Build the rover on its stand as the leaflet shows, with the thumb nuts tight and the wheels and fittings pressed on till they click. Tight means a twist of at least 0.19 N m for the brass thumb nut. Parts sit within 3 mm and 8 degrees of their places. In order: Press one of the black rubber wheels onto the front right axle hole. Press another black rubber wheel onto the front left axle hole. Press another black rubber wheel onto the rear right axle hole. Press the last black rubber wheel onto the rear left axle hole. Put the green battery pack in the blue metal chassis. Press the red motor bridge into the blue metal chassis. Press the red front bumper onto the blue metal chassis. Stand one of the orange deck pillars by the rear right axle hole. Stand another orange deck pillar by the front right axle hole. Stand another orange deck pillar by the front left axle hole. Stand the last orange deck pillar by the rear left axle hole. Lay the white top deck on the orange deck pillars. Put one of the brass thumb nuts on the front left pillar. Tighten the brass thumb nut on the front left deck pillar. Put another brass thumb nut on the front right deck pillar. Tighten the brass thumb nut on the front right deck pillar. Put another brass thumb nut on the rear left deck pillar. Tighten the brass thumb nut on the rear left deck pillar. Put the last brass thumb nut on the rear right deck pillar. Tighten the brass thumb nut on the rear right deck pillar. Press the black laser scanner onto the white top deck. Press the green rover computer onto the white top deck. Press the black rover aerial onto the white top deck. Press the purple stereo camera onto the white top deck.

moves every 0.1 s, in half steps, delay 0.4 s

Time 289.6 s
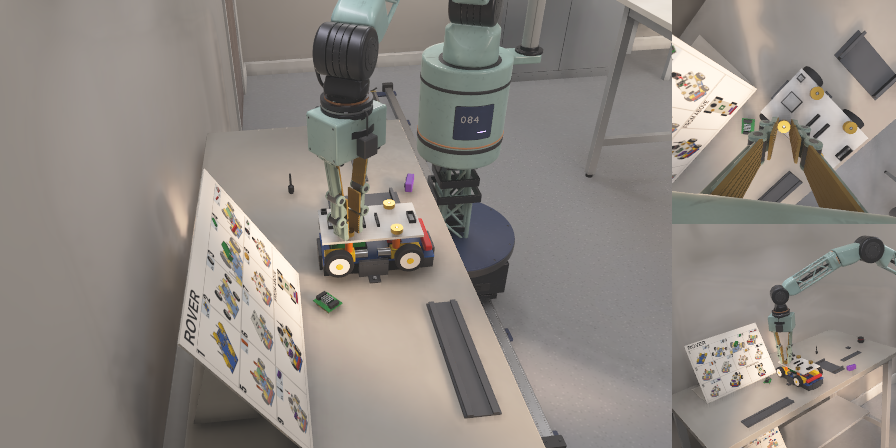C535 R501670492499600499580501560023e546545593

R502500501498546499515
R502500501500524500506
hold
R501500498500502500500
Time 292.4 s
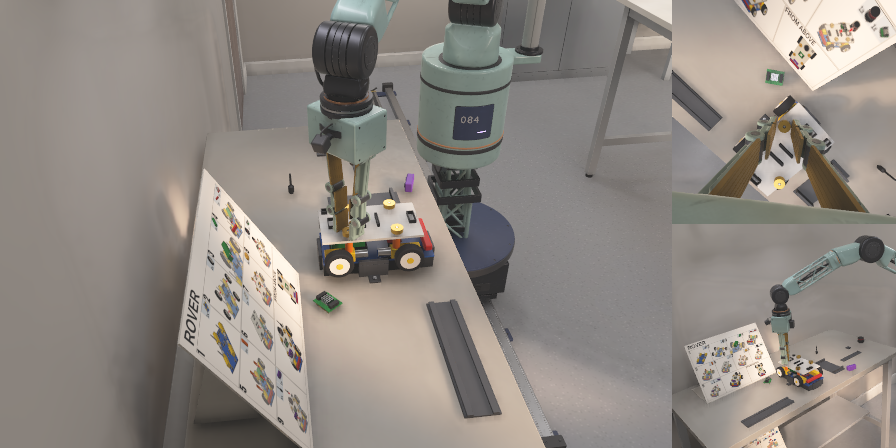C535 R501669491501600499425501566029e546544593

R500502500500418500500
R500500500499420502500
R502498501499420502500
R502498501500418500500
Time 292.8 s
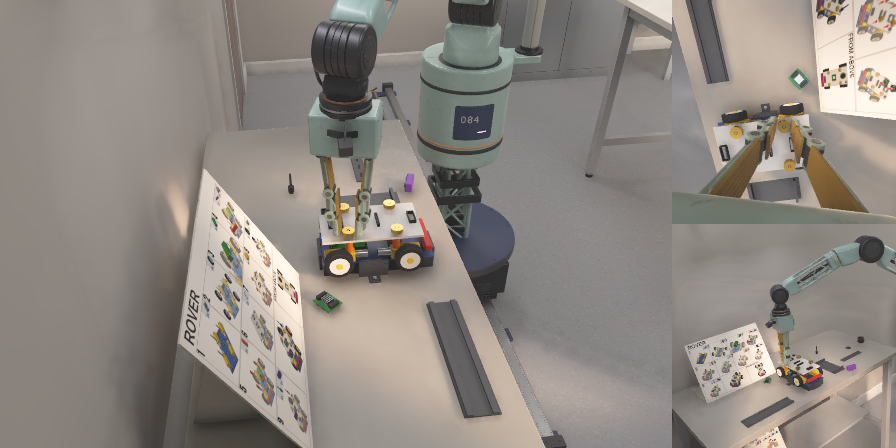C535 R501669491501600500401501511029e545545593

R500500500502420501500
R498500499502420501500
R500500500500418500500
R499500502500418500500
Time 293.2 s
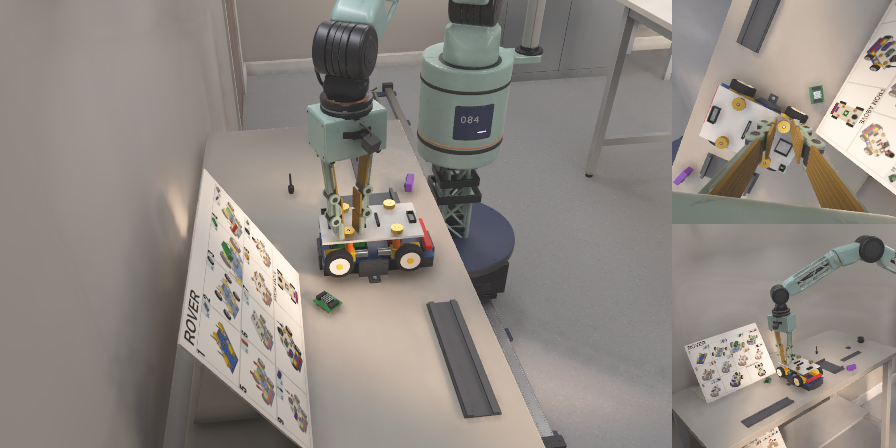C535 R501669491501600500412501452029e546544593

R500500500500420500500
R500500500500420500500
R500502500500420500500
R500500500500418500500
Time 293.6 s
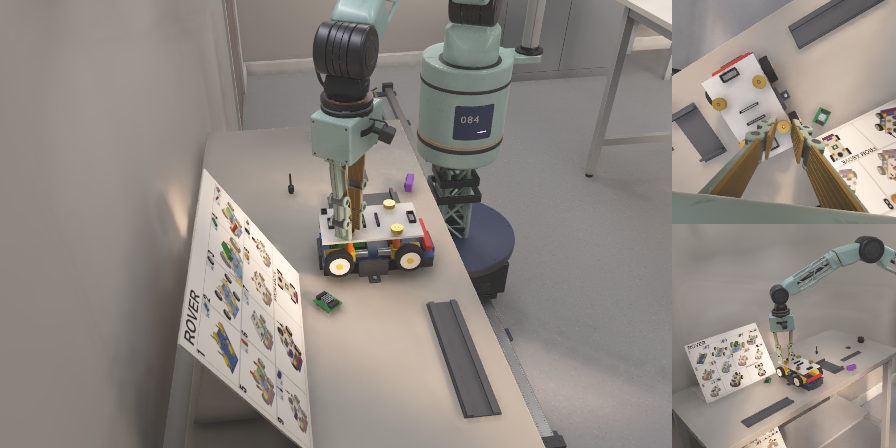C535 R501669491500600501456501410029e546545593

R500498500500418500500
R499500502500418500500
R501500503500422500500
R500500500500448500500
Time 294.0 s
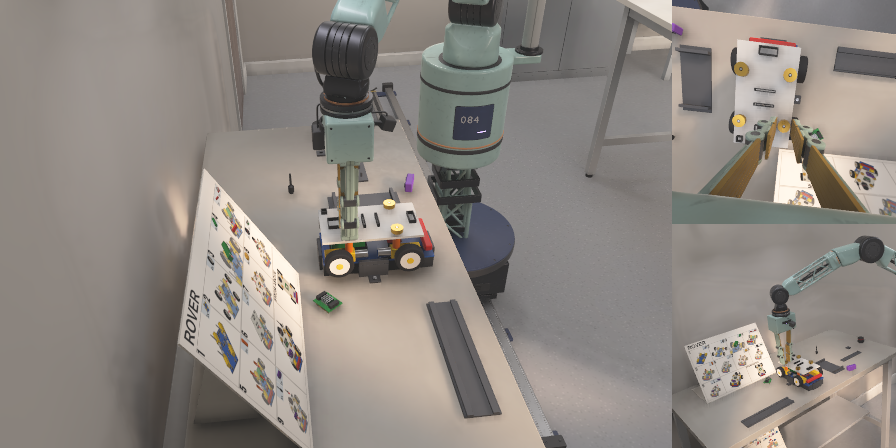C535 R501670491500600501515501401029e546545593

R501500498500480500500
R500500500500496500500
hold
hold
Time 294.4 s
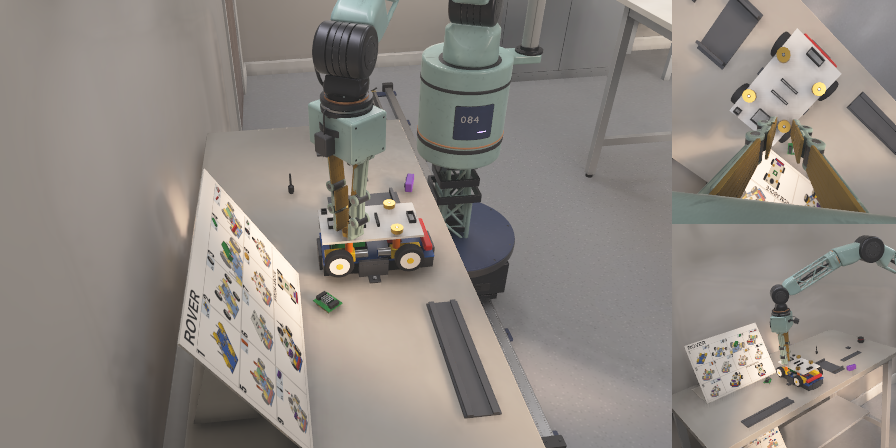C535 R501669492499600501563501423029e546544593

R500500500500502500480
hold
R500500500500500500500
hold
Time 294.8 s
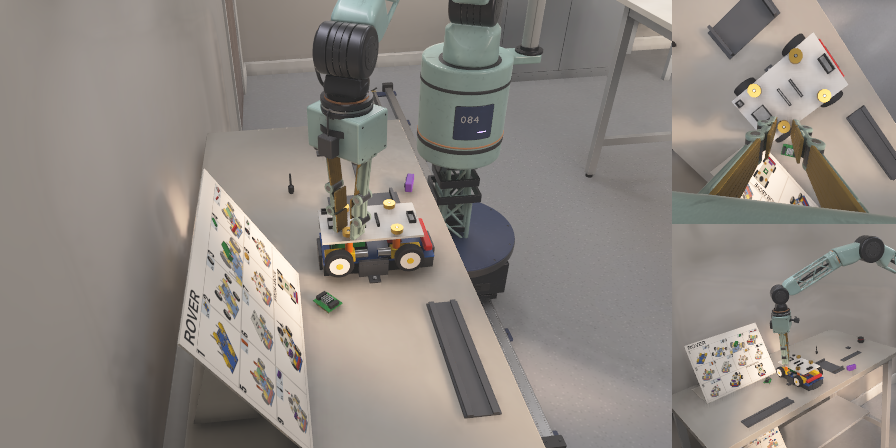C535 R501669492499600501575501434029e546544593

R500500500500502500500
R500500500500528500500
R500500500500560500500
R500500500500580500500
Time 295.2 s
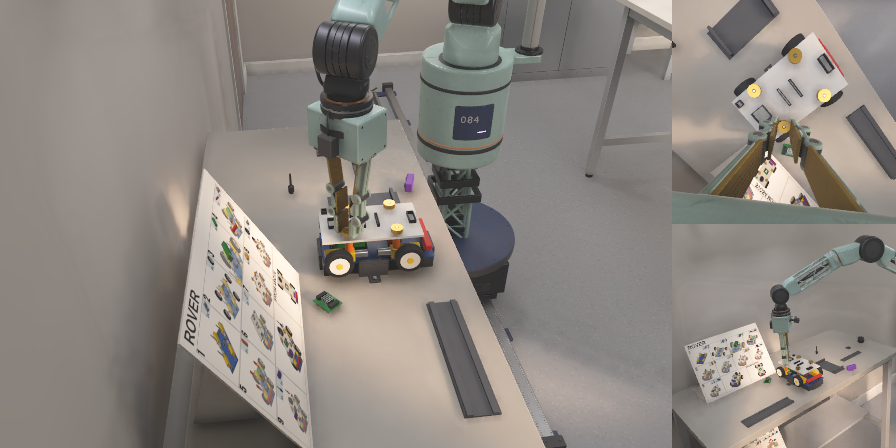C535 R501669492499600501575501434023e546544593

R500500500500584500500
R500500500500582500500
R498500499500582500500
R500500500500582500500
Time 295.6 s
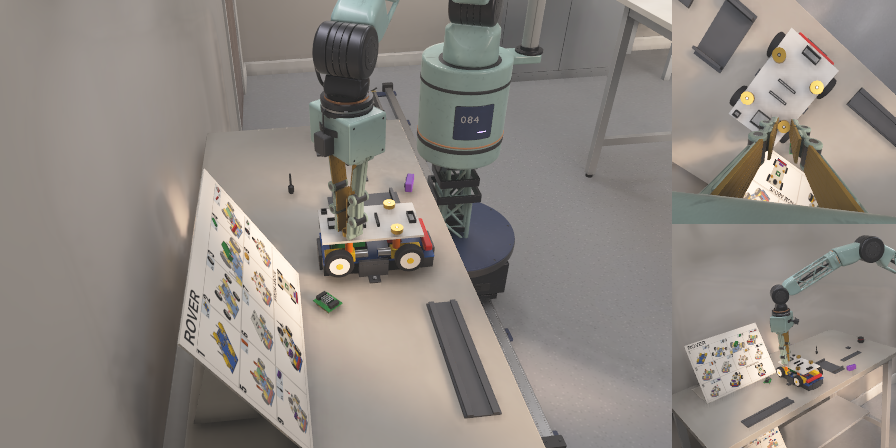C535 R501670492499600501552501415023e546544593

R500500500500582500500
R500500500500584500500
R500500500500584500500
R500500500500582500500
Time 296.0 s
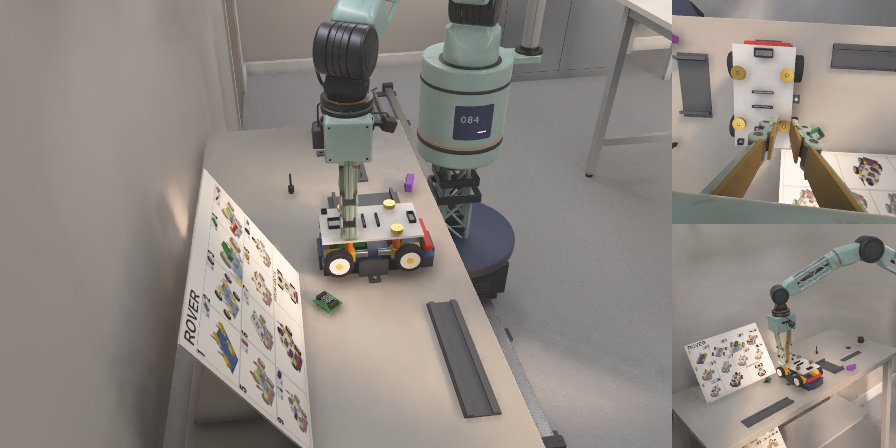C535 R501670491500600501493501400023e546545593

R499500502500582500500
R499500502500582500500
R499500502500584500500
R500500500500582500500
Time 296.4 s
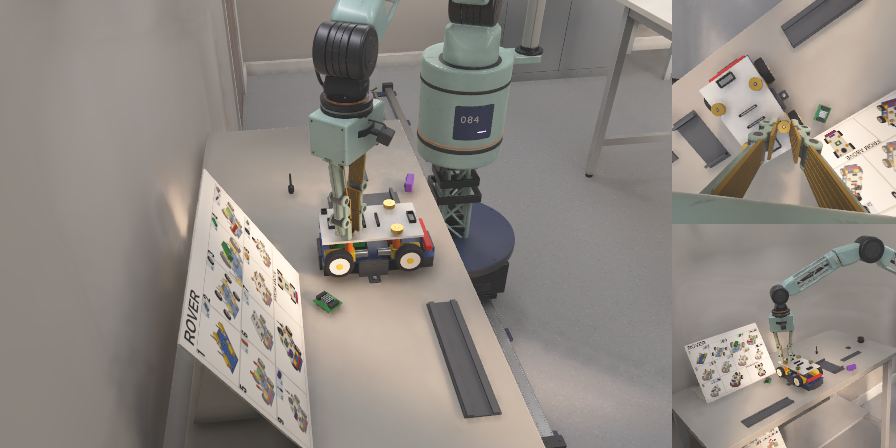C535 R501670491500600501442501419023e546545593

R502500501500582500500
R502500501500582500500
R502500501500584500500
R502500501500584500500
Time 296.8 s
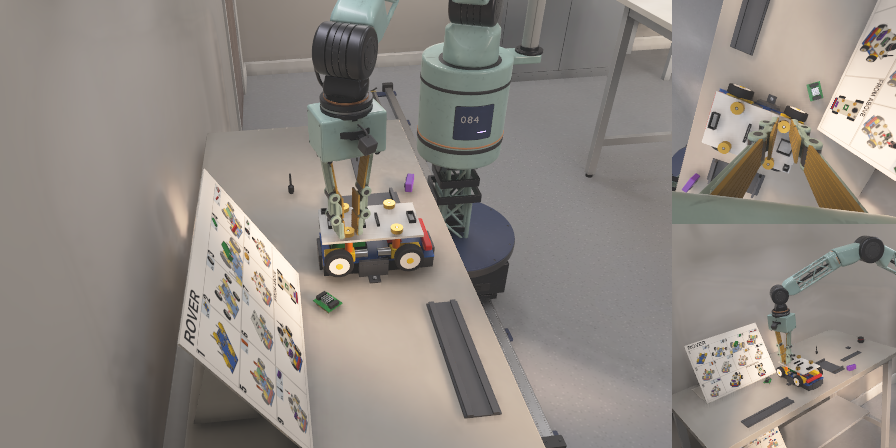C535 R501670491501600501405501467023e546545593

R502500501500582500500
R502500501500582500500
R502500501500582500500
R502500501500584500500
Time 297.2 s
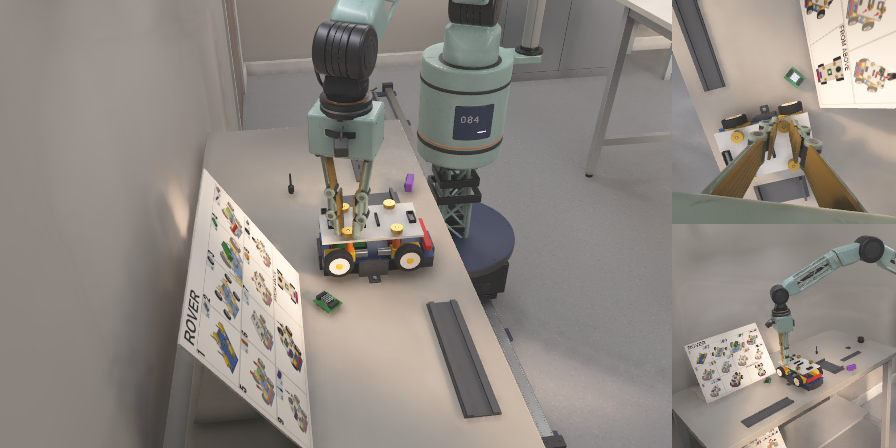C535 R501670492501600500407501536023e546544593

R502500501500582500500
R502500501501582498500
R502500501499582497500
R502500501498584499500
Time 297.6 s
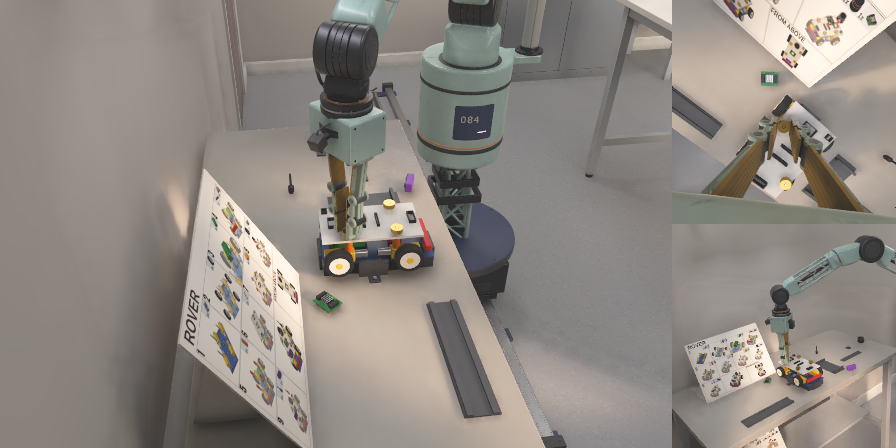C535 R501670492500600499445501583023e546544593

R503500499500584500500
R503500499500582500500
R503500499500582500500
R503500499498584499500
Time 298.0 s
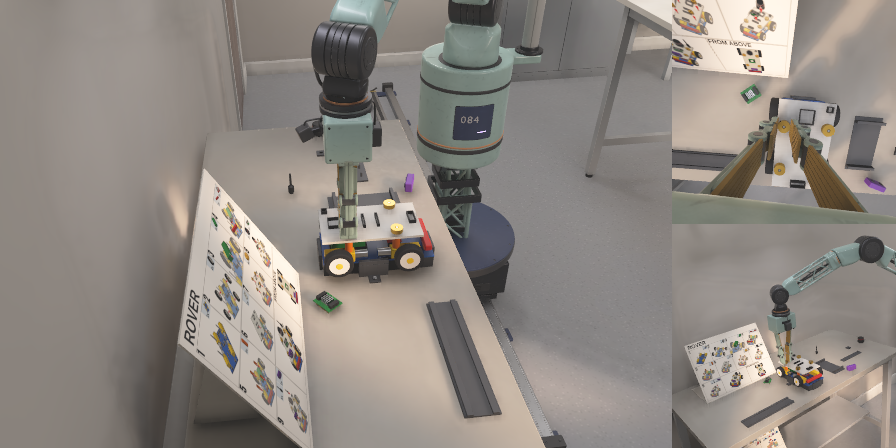C535 R500670492500600499495501600023e545545593

R503500499498584499500
R501500498498582499500
R501500498500582500500
R501500498500582500500
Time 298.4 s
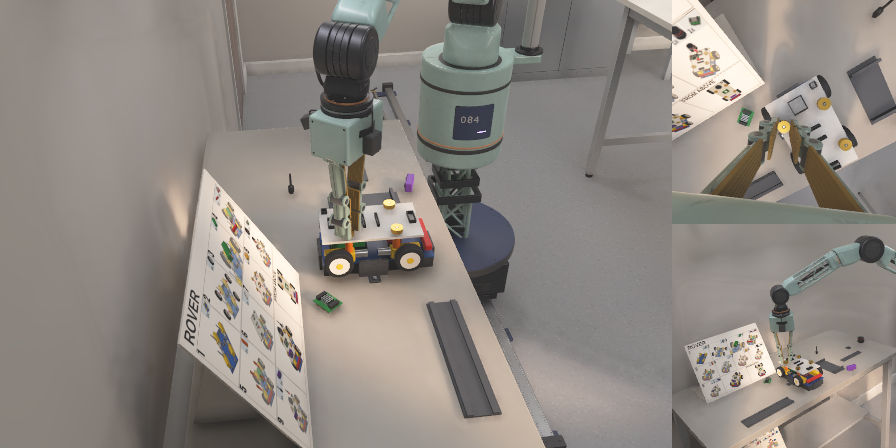C535 R501670492499600499561501579023e546545593

R501500498498582499500
R501500498498572499500
R501500498498550499500
R501500498500528500514
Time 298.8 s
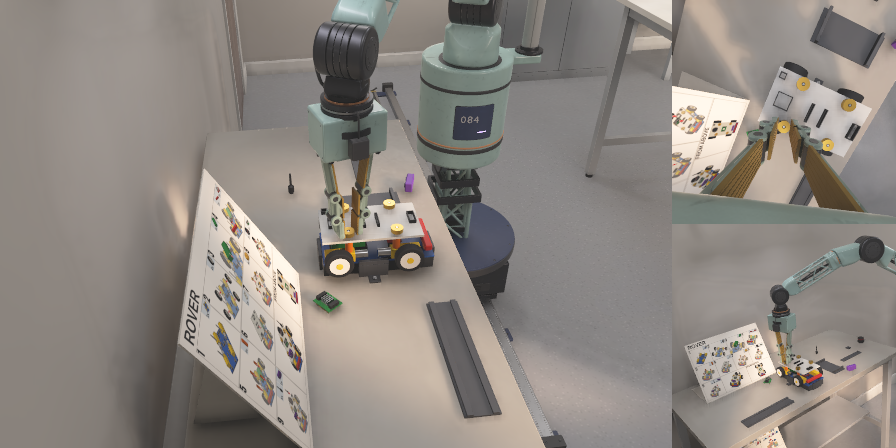C535 R501670492498600500596501529023e546545593

R501500498500512500506
hold
hold
hold
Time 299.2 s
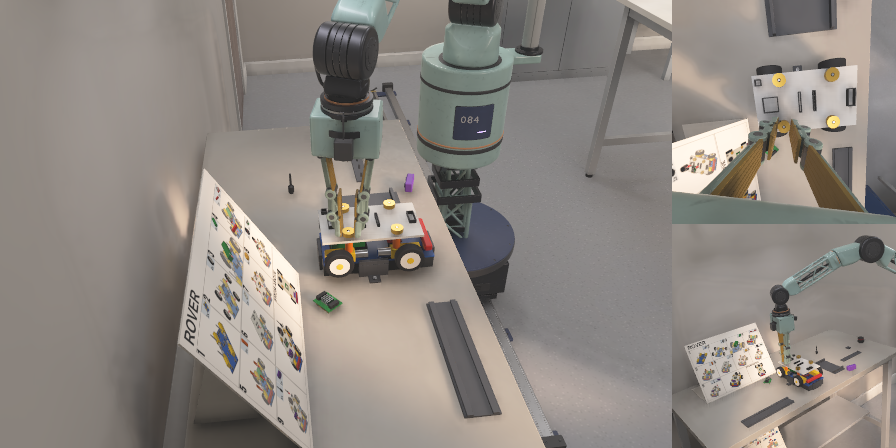C535 R501670492499600500599501483023e546544593

hold
hold
hold
R500500500500484500500
R500500500500452500500
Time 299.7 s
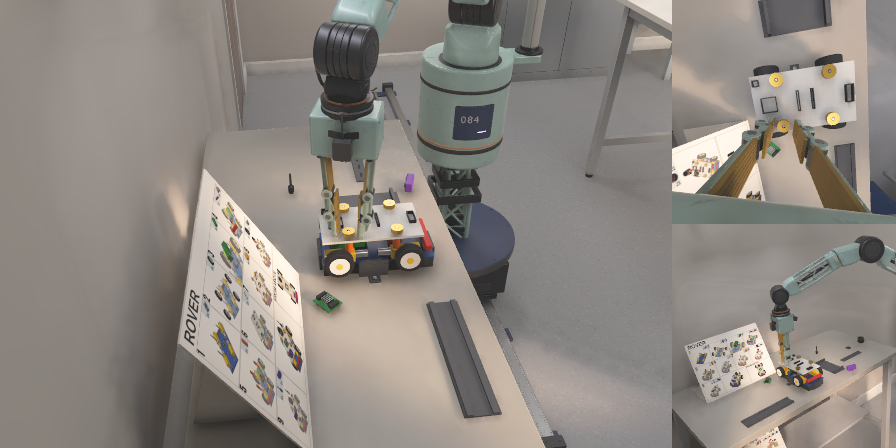C535 R501670491499600500598501480037e546545593

R500498500500428500500
R500498500500418500500
R500498500500418500500
R500498500500420500500
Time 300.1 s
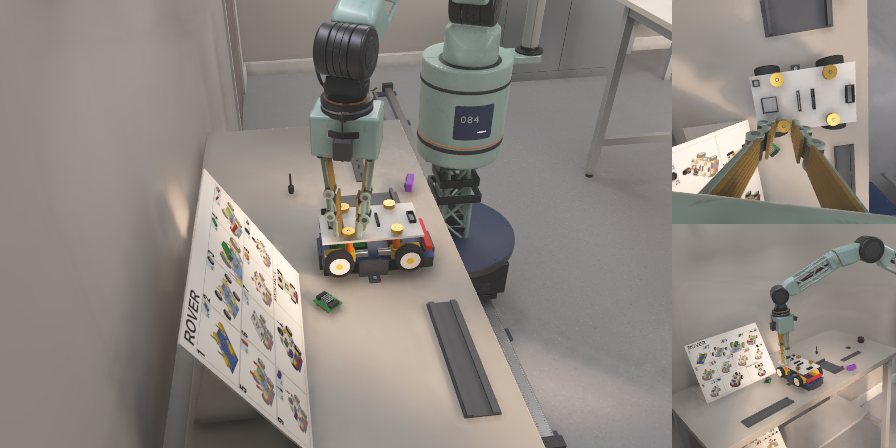C535 R501670491499600500598501482029e546545593

R500498500500420500500
R499500502500418500500
R499500502500418500500
R500500500500420500500
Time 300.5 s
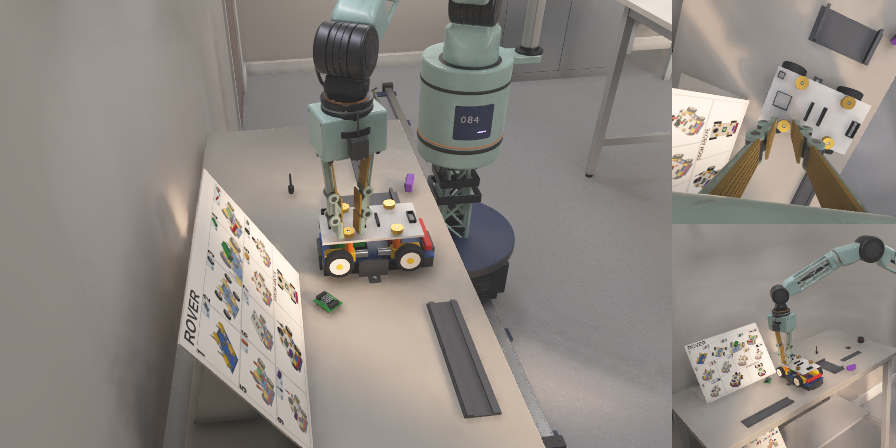C535 R501669491499600499591501541029e546544593

R501498498502420501500
R501500498502420501500
R500500500500418500500
R499502502500418500500
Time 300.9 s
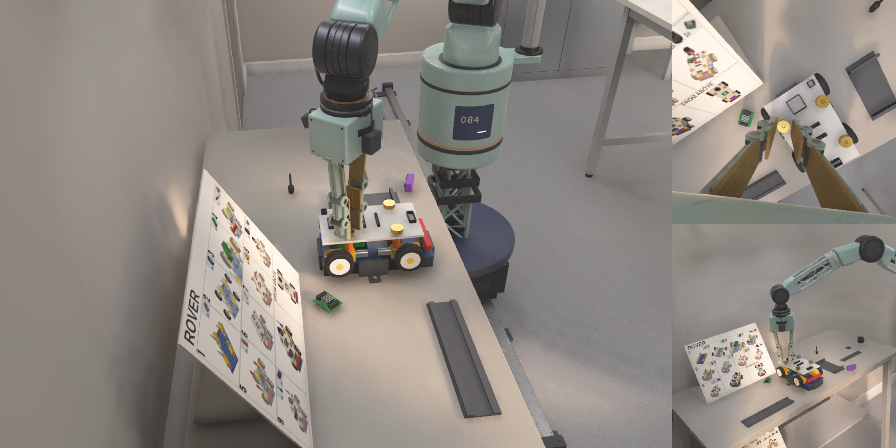C535 R501669492499600499558501581029e546544593

R499500502500418500500
R502500501500420500500
R500498500500420500500
R501500498500418500500
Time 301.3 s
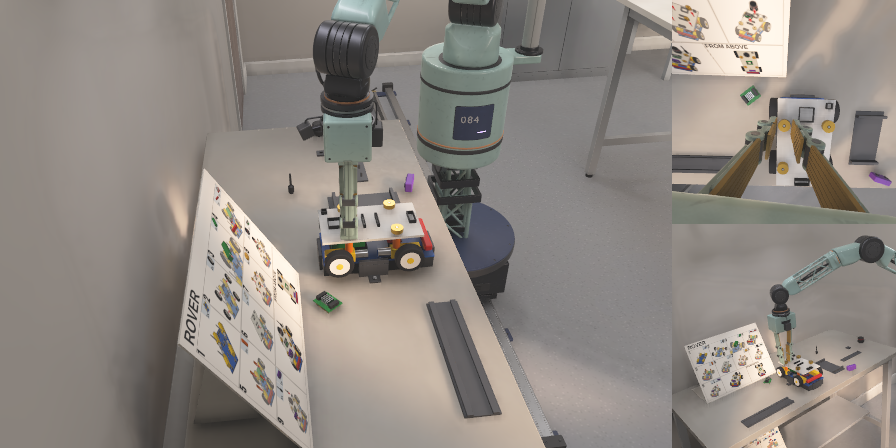C535 R501669491500600499502501600029e546544593

R498502499500418500500
R500502500500420500500
R500500500500420500500
R500498500500420500500
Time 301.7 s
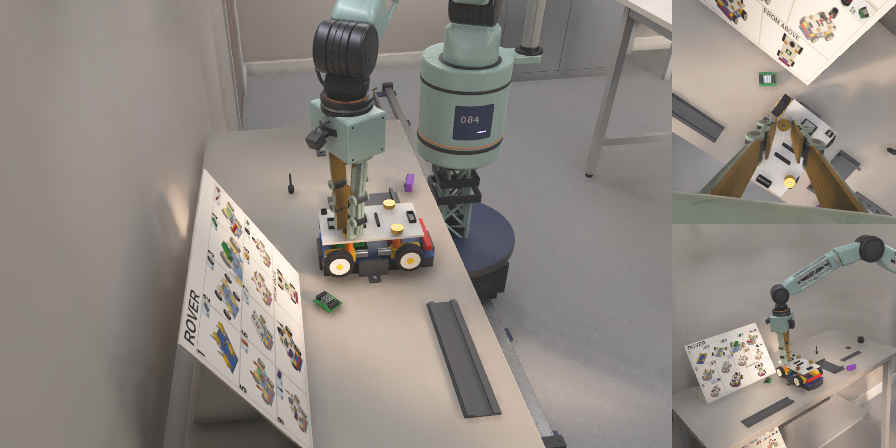C535 R501669492500600499444501583029e546544593

R500500500500418500500
R500500500500418500500
R502502501501420503500
R500500500499420502500
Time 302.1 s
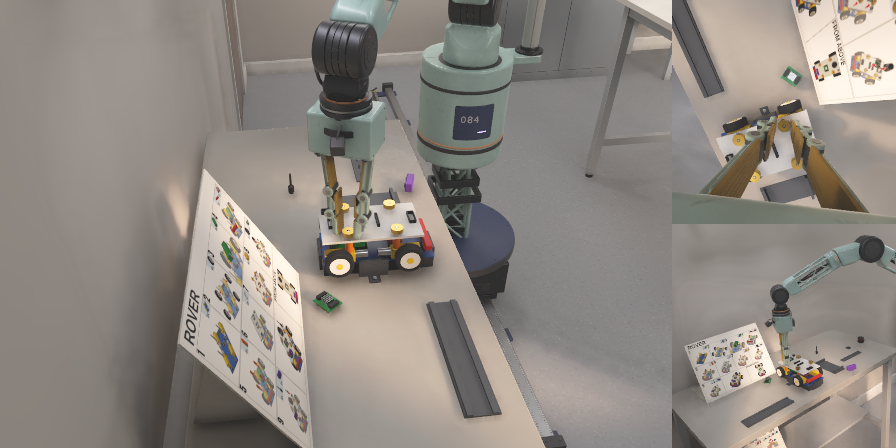C535 R501669492501600499407501536029e546544593

R500500500500420500500
R497498501500420500500
R500500500500418500500
R500500500500418500500
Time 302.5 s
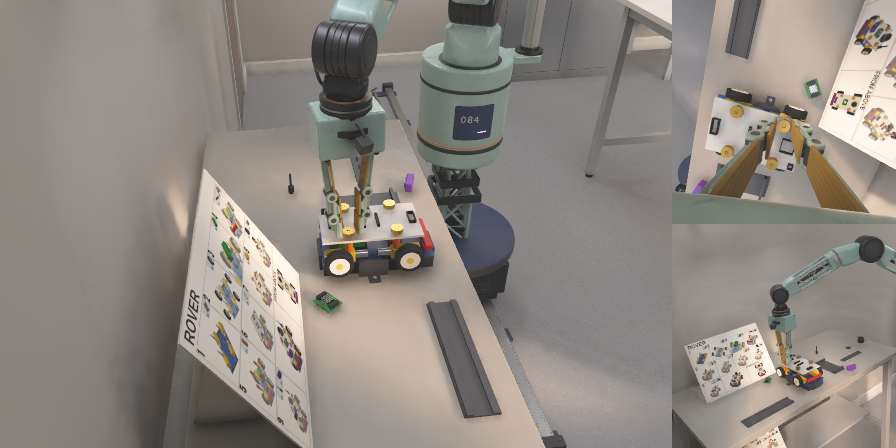C535 R501669492501600500405501468029e546544593

R500500500500418500500
R500500500500418500500
R500498500500420500500
R500502500500420500500
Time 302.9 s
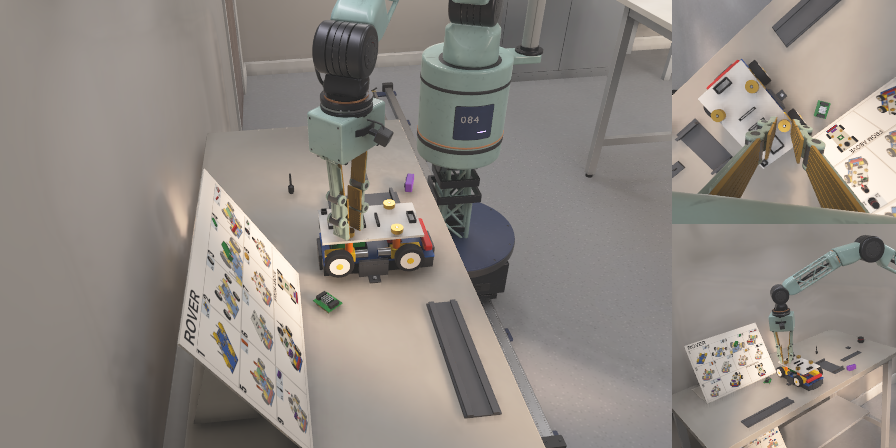C535 R501669492500600501440501420029e546544593

R502500501500420500500
R500500500500420500500
R500500500500420500500
R500500500500420500500
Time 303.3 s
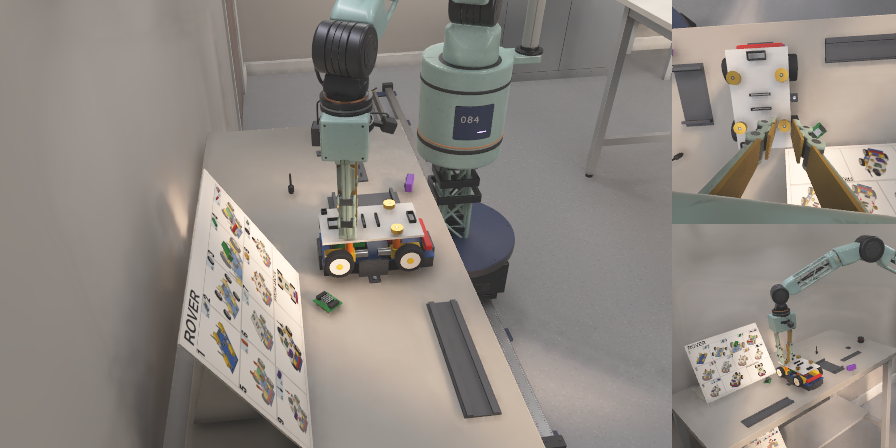C535 R501669492500600501497501400029e546544593

R500500500500440500500
R500500500499472502500
hold
hold
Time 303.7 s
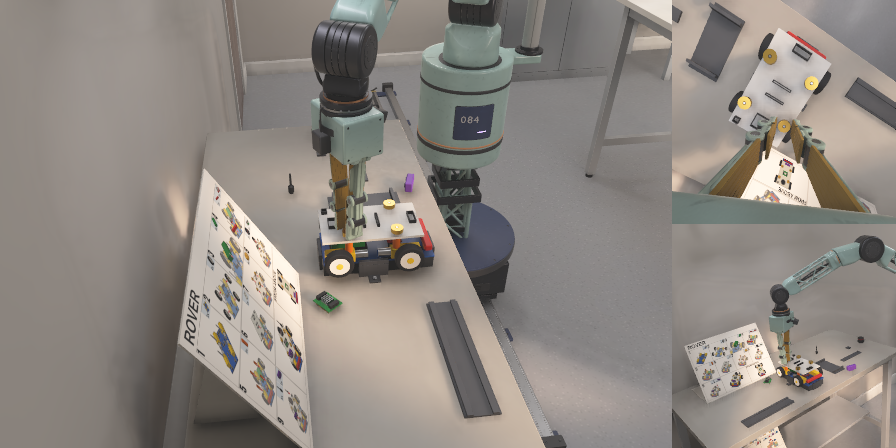C535 R501669492500600501555501416029e546544593

hold
hold
R499500497501500498481
hold
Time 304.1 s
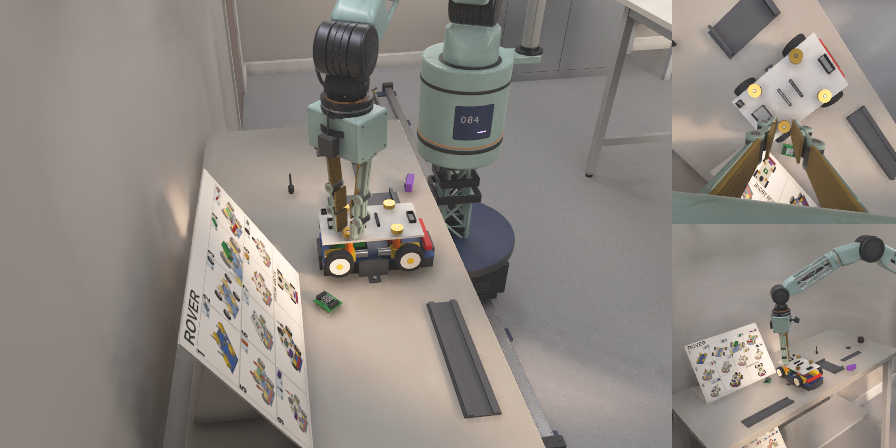C535 R501669492499600500576501434029e546544593

hold
hold
hold
hold
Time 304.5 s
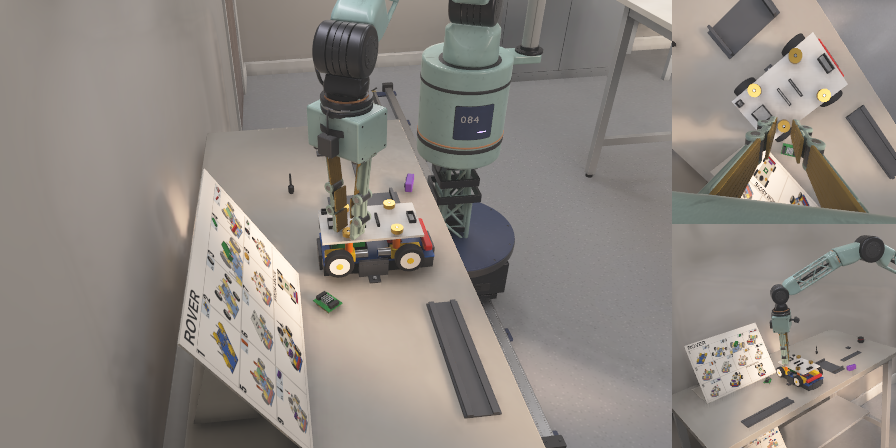C535 R501669491499600500575501434029e546544593

R502500501500506500500
R502500501500534500500
R502500501500566500500
R502500501500582500500
R502500501500584500500
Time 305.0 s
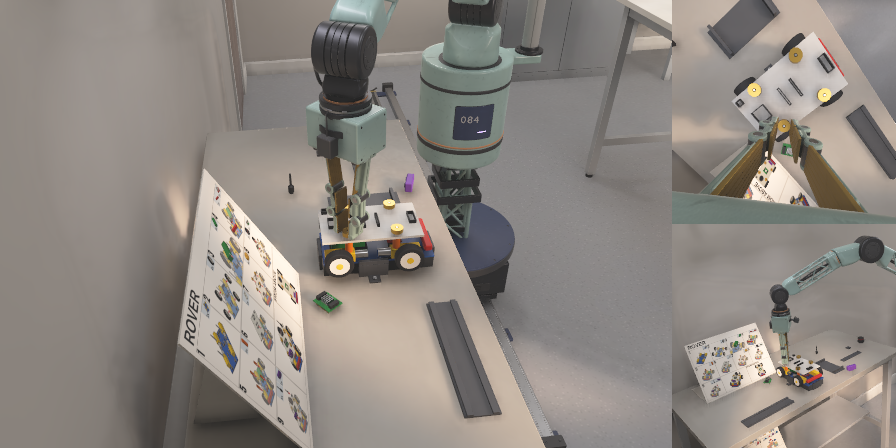C535 R501669491499600500575501434023e545545593

R502500501500584500500
R502500501500584500500
R502500501500584500500
R500500500501584498500
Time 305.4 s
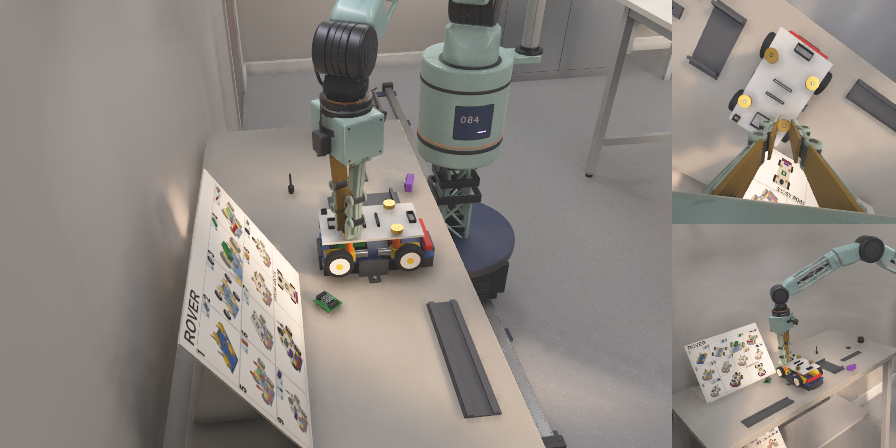C535 R501669491499600501550501414023e546544593

R500500500501584498500
R501500498500584500500
R503500499500584500500
R501500498500582500500
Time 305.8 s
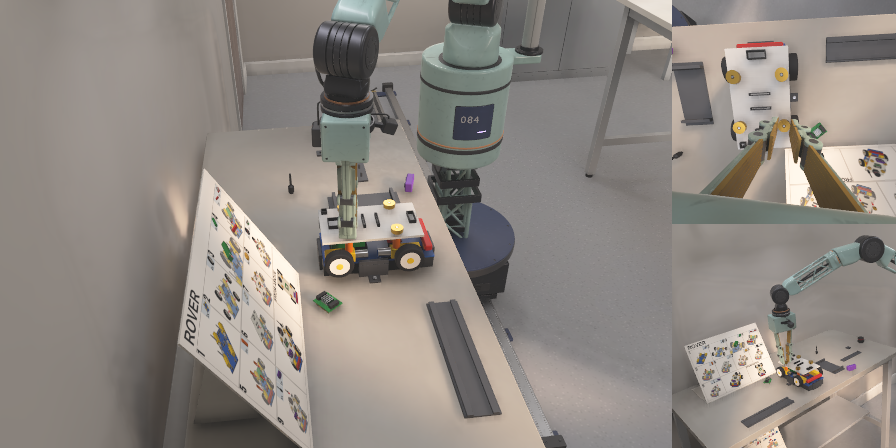C535 R501669491499600501491501400023e546544593

R500500500500582500500
R501500498500582500500
R501500498500584500500
R501502498500584500500
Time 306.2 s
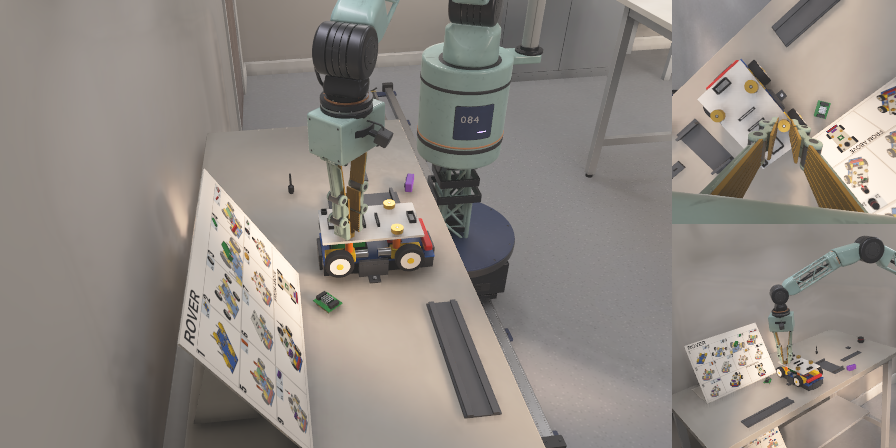C535 R501669491500600501434501425023e546545593

R499502497498582499500
R498502499498582499500
R498502499500584500500
R499502497500584500500
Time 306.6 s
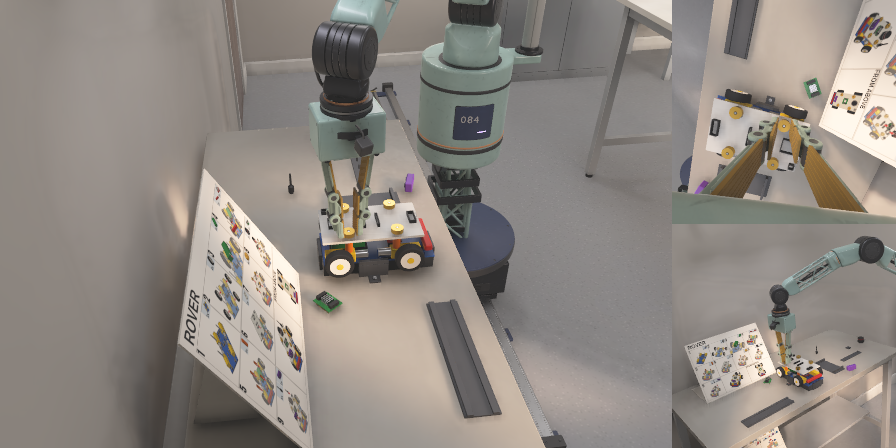C535 R501669491501600501403501477023e546545593

R501502498500582500500
R501502498499582502500
R499502497499582502500
R499502497500582500500
